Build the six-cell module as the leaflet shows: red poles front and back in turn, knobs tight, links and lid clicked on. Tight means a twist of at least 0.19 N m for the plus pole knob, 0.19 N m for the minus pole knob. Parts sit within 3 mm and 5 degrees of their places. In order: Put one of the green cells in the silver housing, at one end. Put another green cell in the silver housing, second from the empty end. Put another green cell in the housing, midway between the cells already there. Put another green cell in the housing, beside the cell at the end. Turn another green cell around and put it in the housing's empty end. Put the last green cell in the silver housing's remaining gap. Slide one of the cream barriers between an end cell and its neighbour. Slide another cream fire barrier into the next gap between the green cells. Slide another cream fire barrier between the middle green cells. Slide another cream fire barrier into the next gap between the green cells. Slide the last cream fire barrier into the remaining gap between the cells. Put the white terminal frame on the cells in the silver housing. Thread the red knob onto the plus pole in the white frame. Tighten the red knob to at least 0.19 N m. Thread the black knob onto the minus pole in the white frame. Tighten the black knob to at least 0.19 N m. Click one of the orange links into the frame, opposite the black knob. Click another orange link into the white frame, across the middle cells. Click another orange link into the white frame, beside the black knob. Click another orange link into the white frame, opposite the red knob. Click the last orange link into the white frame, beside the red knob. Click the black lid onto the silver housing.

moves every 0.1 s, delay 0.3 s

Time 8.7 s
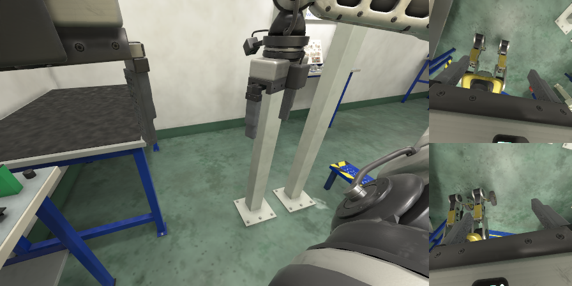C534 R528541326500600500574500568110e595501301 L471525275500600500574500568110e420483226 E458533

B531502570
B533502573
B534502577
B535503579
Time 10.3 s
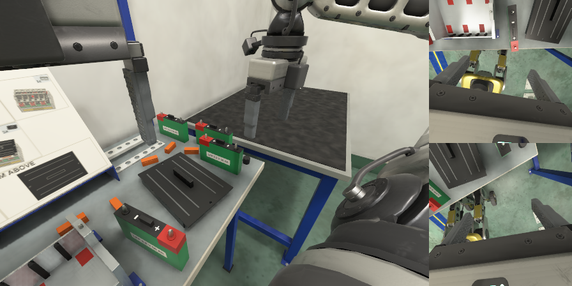C534 R528541326500600500574500568110e594500301 L471525275500600500574500568110e420483226 E458533

B517501539
B514500531
R501500500 L501500500 B511500524
B507500516
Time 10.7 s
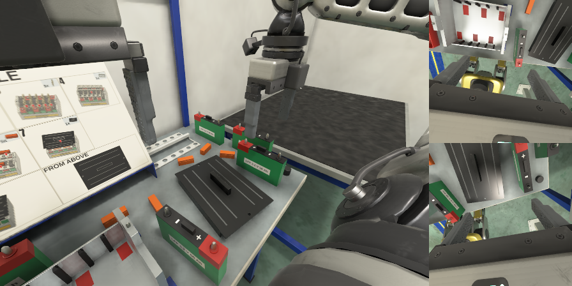C534 R528541326500600500574500568110e596500299 L471525275500600500574500568110e421483226 E458533

R501500499 L501500500 B503500508
B502500502
B505500500
B506500500
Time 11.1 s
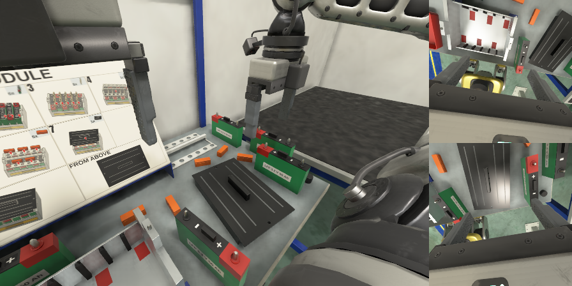C534 R528541326500600500574500568110e595500301 L471525275500600500574500568110e421483226 E458533

hold
hold
hold
hold
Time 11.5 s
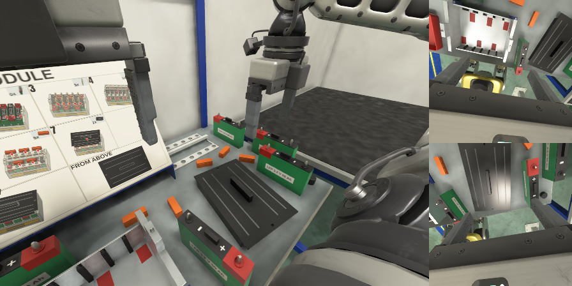C534 R528541326500600500574500568110e595501301 L471525275500600500574500568110e421482225 E458533

hold
hold
E501500
E514505
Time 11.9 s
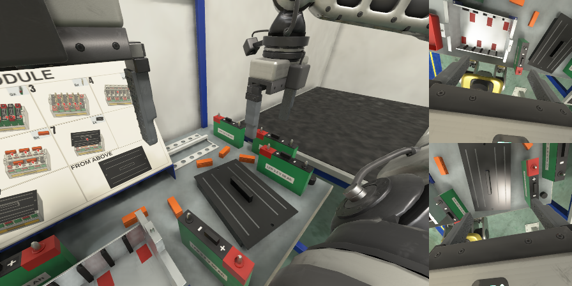C534 R528541326500600500574500568110e595501301 L471525275500600500574500568110e420483226 E458533

E541516
E570527
E587533
E582530
E556521
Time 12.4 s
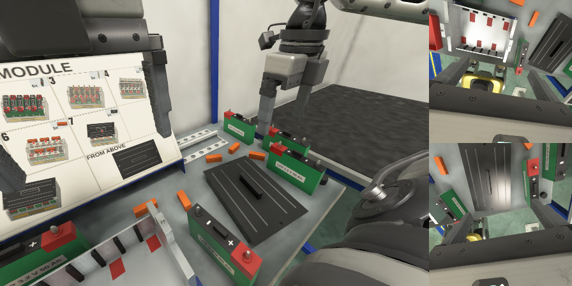C536 R538540323500600500580500560110e602500292 L477524278500600500580500560110e421482234 E464535

hold
hold
hold
hold
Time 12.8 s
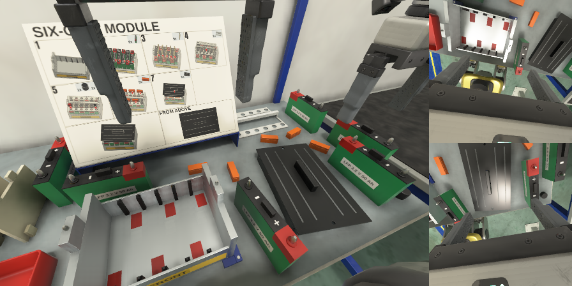C543 R569537307500600500595500531110e619496257 L496520285500600500595500531110e429478261 E483542

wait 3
R500496500e500496500 L500496500e500496500
R500488500e500488500 L500488500e500488500
R500480500e500481500 L500480500e500481500
R500476500e499477500 L500476500e501478499
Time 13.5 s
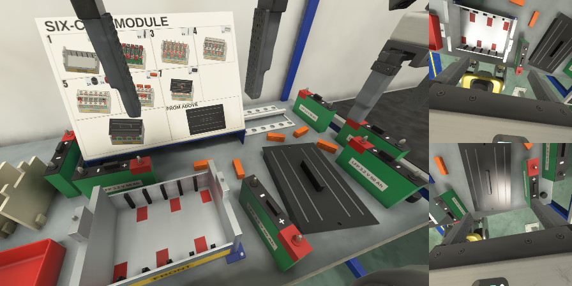C543 R569537306500600500596500530110e619496256 L496520285500600500596500530110e429478262 E483543

R500475500e499477500 L500475500e501478499
R500478500e500479500 L500478500e501479500
R500480500e500480500 L500480500e500480500
R500485500e501482500 L500485500e499482501
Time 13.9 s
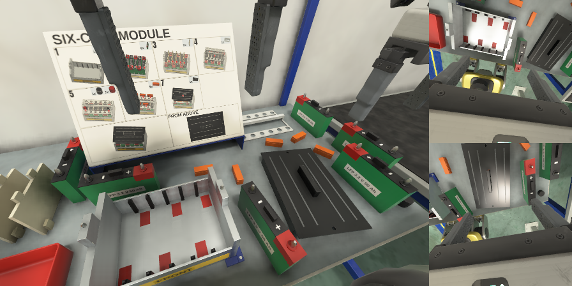C543 R570535306500600500596500530110e619494255 L496519285500600500596500530110e429477261 E483543

R500492500e502489500 L500492500e499488501
hold
hold
hold
